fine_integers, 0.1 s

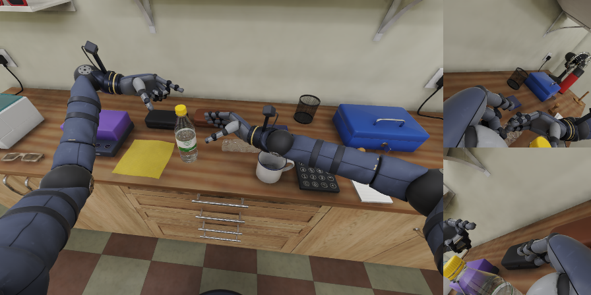R 580 99 983, -17 97 -17, 98 17 0, 96, tips 15 -12 123, 21 106 124, 4 106 125, -13 107 122, -28 104 102. L 601 224 1065, -48 -82 -31, -87 50 0, 72, tips 15 12 123, 16 -105 124, 6 -44 75, -10 -40 66, -22 -39 60. Camera 130 9 1368, 69 7 -72, 11 -99 0
57984,9896,98318,-11935,-14238,-10020,9600,1497,-1197,12309,2109,10566,12424,398,10621,12529,-1252,10671,12162,-2814,10438,10221,60090,22409,106549,9722,-16869,7066,7193,1511,1225,12300,1562,-10541,12385,611,-4395,7479,-1000,-3976,6613,-2151,-3872,5972

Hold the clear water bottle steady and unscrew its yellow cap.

57851,11263,98199,-11941,-14236,-10021,9464,1497,-797,12409,2108,9999,12529,398,10122,12529,-1252,10172,12161,-2814,10138,10421,60067,22034,106333,9485,-16965,6893,5941,1513,213,12404,1462,-9524,12490,663,-4320,7503,-1004,-3986,6609,-2131,-3869,5955
